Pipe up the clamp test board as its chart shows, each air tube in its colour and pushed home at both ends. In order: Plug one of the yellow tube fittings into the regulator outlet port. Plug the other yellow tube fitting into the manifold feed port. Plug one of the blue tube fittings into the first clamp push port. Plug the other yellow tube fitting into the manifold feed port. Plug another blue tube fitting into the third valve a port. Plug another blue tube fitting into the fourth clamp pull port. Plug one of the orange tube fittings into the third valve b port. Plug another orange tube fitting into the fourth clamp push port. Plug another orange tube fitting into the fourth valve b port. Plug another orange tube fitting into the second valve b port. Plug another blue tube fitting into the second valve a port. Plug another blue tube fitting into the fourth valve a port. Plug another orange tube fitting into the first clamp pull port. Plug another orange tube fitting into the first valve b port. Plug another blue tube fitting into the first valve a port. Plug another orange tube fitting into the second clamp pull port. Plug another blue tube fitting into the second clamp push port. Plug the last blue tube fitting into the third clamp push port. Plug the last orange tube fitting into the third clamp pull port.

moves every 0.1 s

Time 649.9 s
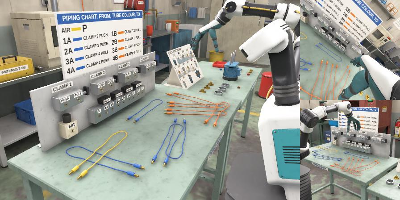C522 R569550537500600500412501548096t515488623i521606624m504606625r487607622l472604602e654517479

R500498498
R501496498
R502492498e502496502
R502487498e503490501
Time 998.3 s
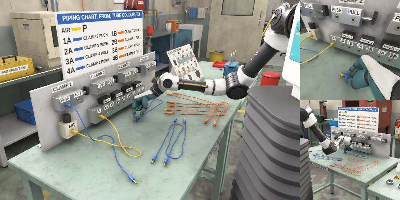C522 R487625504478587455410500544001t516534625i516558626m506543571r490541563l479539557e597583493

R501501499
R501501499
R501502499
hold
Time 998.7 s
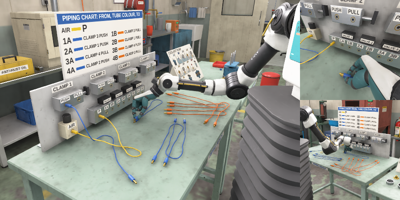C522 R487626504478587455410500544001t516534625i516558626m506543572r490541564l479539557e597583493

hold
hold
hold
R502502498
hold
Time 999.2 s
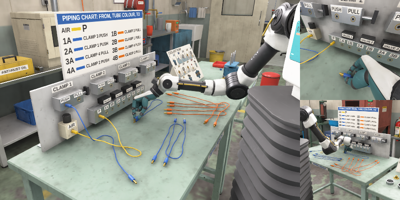C522 R487626504478587455410500544001t516534625i516558626m506543572r490541564l479539557e597583493

hold
R501502499
hold
hold
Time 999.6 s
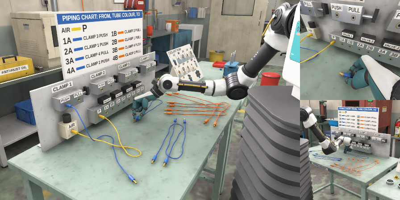C522 R487627503478587455410500544002t516534625i516558626m506543572r490541564l479539557e597583492

hold
hold
hold
Rt500501500i500499500
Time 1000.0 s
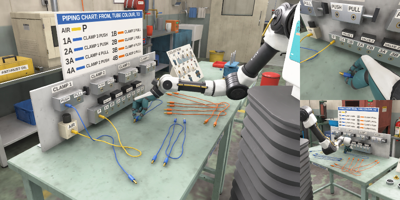C522 R487627503478587455410500544001t515534625i516558626m506543572r490541564l479539557e597583492

Rt500499500i500501500
Rt500497500i500502500
Rt500496500i500503500
hold
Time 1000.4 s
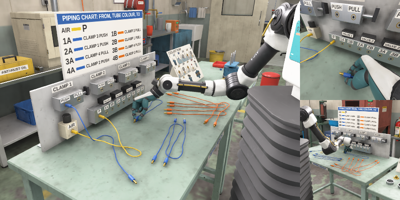C522 R487627503478587455410501544004t515532625i516559626m506544572r490541564l479539557e597583492

Rt500500499i499503500m500500501r500500501l500500501
Rt500502500i500501500
Rm500500501r500499501l500500502
Rm500500501r500499501
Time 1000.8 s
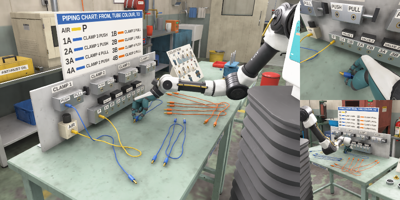C522 R487627503478587455410500544006t515532624i516561626m506544573r490541565l479539558e597583492

hold
R501497499
hold
R501496499
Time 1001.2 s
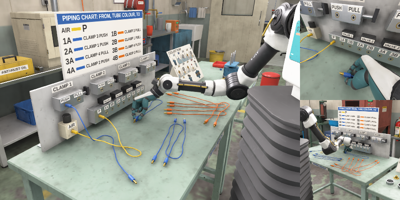C522 R487627503478587455410500544005t515533625i516561626m506544574r490540566l479539560e598583492

R500496500
hold
hold
R501498499
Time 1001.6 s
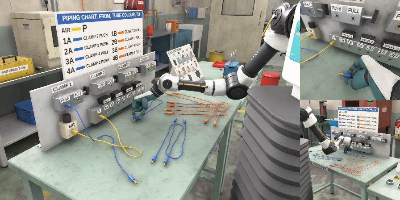C522 R487626504478587455410500544005t515533625i516561626m506544574r490540566l479539560e597583493

hold
hold
hold
hold
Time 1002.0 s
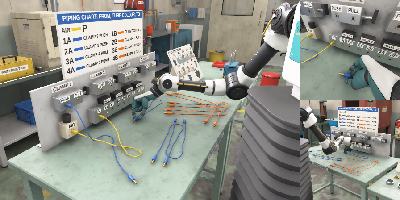C522 R487626504478587455410500544005t515533625i516561626m506544574r490540566l479539560e597583493

hold
R501499498
hold
hold
R500498499
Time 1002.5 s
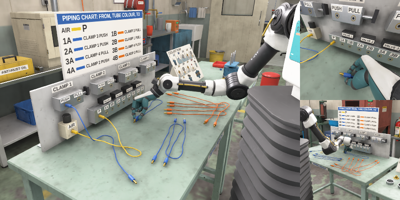C522 R487626503478587455410500544005t515533625i516561626m506544574r490540566l479539560e598583492

hold
hold
Rt500506500i501493500
hold
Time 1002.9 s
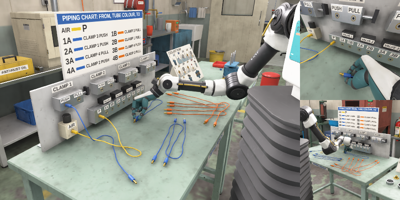C522 R487626503478587455410500544002t515534625i516559627m506544574r490540566l479539560e597583492

Rt500506499i501492499
Rt500505498i500494498
Rt501510496i501490496m500500498r500501498l500500498
Rt501514495i502487495m500500497r500500497
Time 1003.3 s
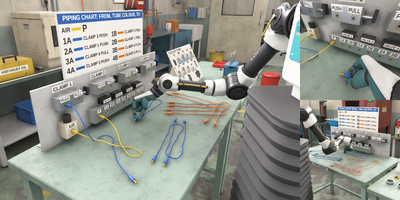C522 R487626503478587455410500544001t515534625i516557626m506544574r490540565l479539559e597583492

Rm500500497l501500497
Rm500500497r500500497
Rm500500497r500500497l501501498
Rm500500497l500500498
Rm500500497r500500497l500500498
hold
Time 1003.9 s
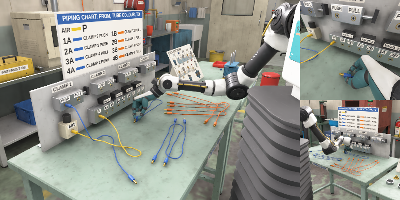C522 R487626503478587455410500544000t515535625i516557626m506544567r490540560l479540554e597583492

Rt502513496m500500497r500501497l500501498
hold
Rm500500497l500501498
Rr499501499l500501498
hold
Rm500501499r499501499
R501497499
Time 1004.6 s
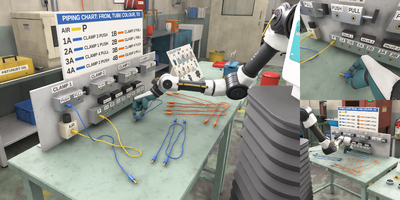C522 R487626503478587455410500544001t515535625i516557626m506544564r490542557l478542551e597583492

R501495499
R501494499r500501499
R500494499
R500493499
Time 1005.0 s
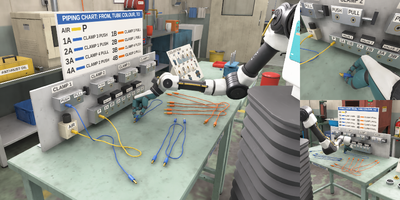C522 R487625503478587455410501544001t515535625i516557626m506545563r490543556l478542551e598583493

R500491499
R500492501500503500500
R501493504500507500500
R500494506500512500500
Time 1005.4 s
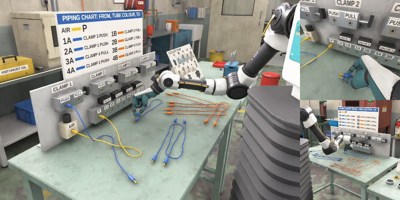C522 R487622505476587456413501550001t515535625i516557626m506545563r490543556l478542551e598583493

R499494508500515500500
R499494509500516500500
R500494510500517500500
R501495510500517500500
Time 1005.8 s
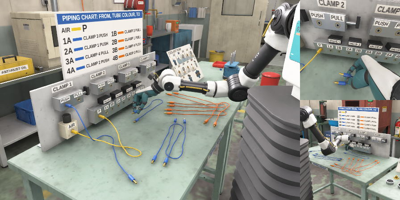C522 R486621509466586463427501569001t515535625i516557626m506545563r490543556l478542551e599584490

R501496509500517500500
R501496509500517500500
R500496508500517500500
R500496508500517499500
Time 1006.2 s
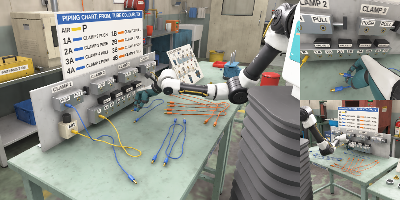C522 R486620514458586472446502584001t515535625i516557626m506545563r490543556l478542551e598586487

R501496508500517499500
R502496507501517500500
R502497507501517500500
R502497506500517500500
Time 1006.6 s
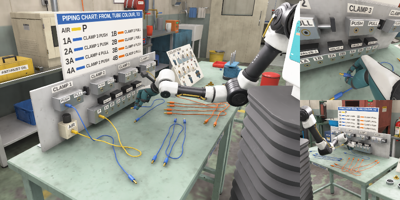C522 R486619517453587483468502595001t515535625i516557626m506545563r490543556l478542551e595587482

R502497506500517500500
R503498506500517500500
R503497506501517500500
R503497506501517500500
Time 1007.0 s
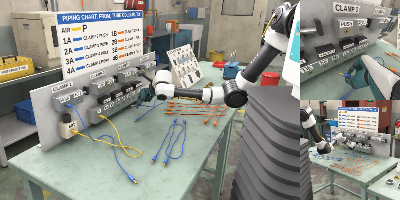C522 R487618520450587493489502599001t515535625i516557626m506545563r490543556l478542551e591586479

R504497505500517500500
R504497505500517500500
R504497505500517500500
R503498505500517500500
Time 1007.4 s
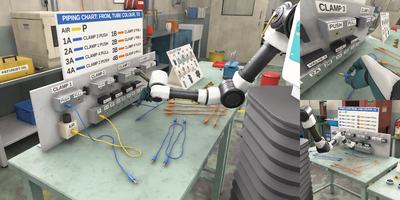C522 R488618524450587506516502599001t515535625i516557626m506545563r490543556l478542551e586585475

R504498505501517500500
R504497504501517499500
R505497503500517499500
R505497503500516500500
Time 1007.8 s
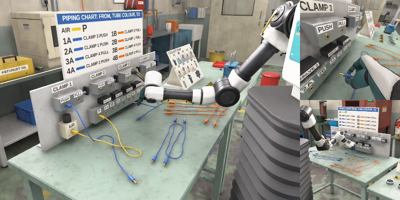C522 R489618526454587519539501592001t515535625i516557626m506545563r490543556l478542551e580583472

R505497503501514500500
R504497502501511500500
R503497501500508500500
R499498502500505500500
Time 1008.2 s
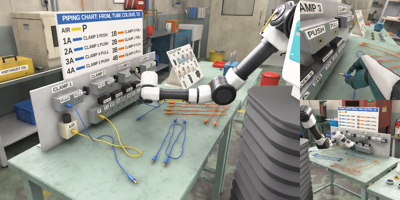C522 R491617528457587526552501585001t515535625i516557626m506545563r490543556l478542551e576580471

R495498504
R492498505
R492497505
R495498503
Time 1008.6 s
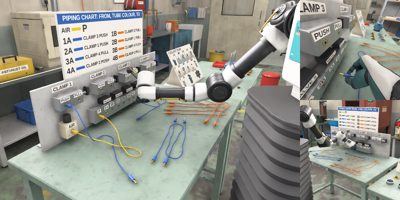C522 R487617530457587526553500585001t515535625i516557626m506545563r490543556l478542551e571577472

R498497501
R500498500t503513496
hold
hold
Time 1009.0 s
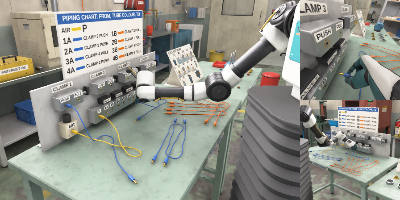C522 R487617530457587526553500585001t516535625i516557626m506545563r490543556l478542551e571577472

R498498500500501500500
R496498502500503500500
R494498502500503500500
R494498502500503500500
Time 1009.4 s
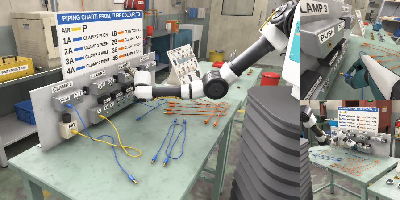C522 R485618531458587527555500583001t516535625i516557626m506545563r490543556l478542551e567574472

R494497502
R495497502500502500500
R497498502
R498499501
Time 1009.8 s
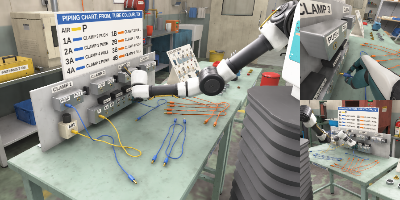C522 R482617533459587528558500582001t516535625i516557626m506545563r490543556l478542551e563571472

R499499501
R499498501
R499497501
R499497500
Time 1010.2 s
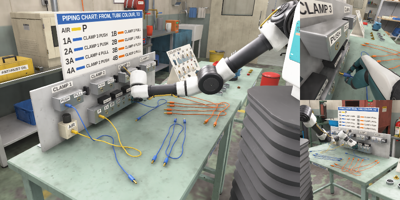C522 R482618533459587528558500582001t516535625i516557626m506545563r490543556l478542551e562569472

hold
hold
R501498499
hold
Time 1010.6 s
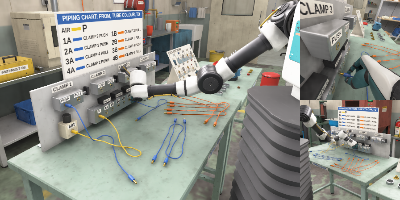C522 R481618533459587528558500582001t516535625i516557626m506545563r490543556l478542551e562569472

hold
Rt502519493i503483493
Rt502522492i503480492
hold
Ri503480491
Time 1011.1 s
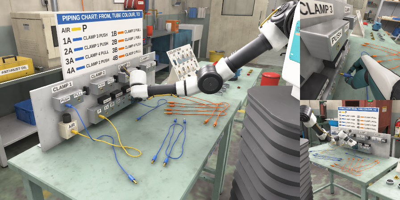C522 R481618533459587528558500582000t515536624i516557626m506545563r490543556l478542551e562569472

R500498500
R499498500500501500500
R498498500500502500500
R497498500500502500500
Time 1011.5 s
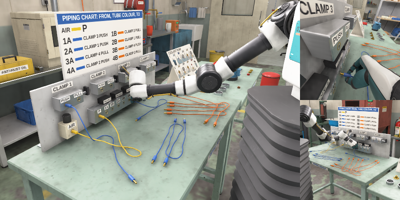C522 R481618534460587529558500581000t515536624i516557626m506545563r490543556l478542551e560567472

R497497500500502501500
R497497500500502501500
R497497500
R497497501501502500500
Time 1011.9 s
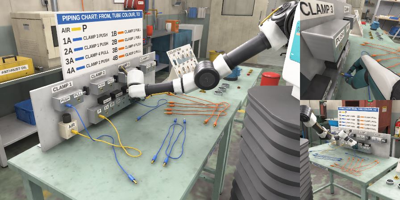C522 R480618534460587530561501579000t514536624i516557626m506545563r490543556l478542551e558564472

hold
R499497499
hold
hold
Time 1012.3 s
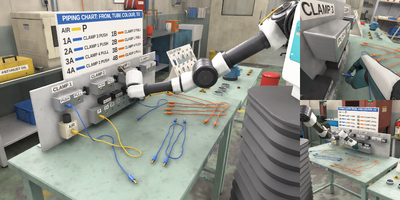C522 R479618534461587531562500578000t514536624i516557626m506545563r490543556l478542551e556563472

Rt505524490i504477490
Rt506526489i505475489
R499498500
R498498500i505474488
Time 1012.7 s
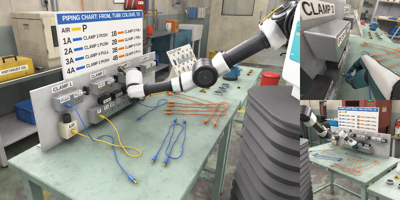C522 R479618534461587531562500578000t514537624i516557626m506545563r490543556l478542551e556562471

R497497501500501501500
R496497501500502501500
R495498502500502501500
R495498502500502500500
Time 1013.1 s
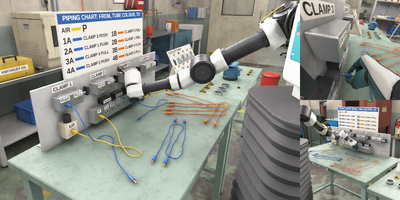C522 R479618535462587532564500577000t513537624i516557626m506545563r490543556l478542551e553558471

R494497502500502501500
hold
R495497501e488477501
R496497501500500501500t510524490e491482501
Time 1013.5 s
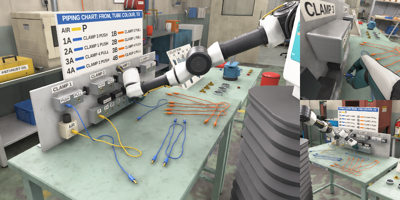C522 R478618535463587532566500575000t511538624i516558626m506545563r490543556l478542551e548550471

Re495489501
hold
hold
R500498499e505511500
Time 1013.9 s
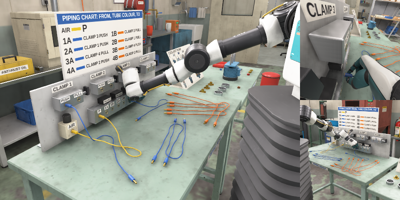C522 R477618535463587532566501575000t512537624i516558626m506545563r490543556l478542551e547548471

R501498498e511521500
R503498498t510525490i505474488e512522500
R503498498e509516500
R503497498
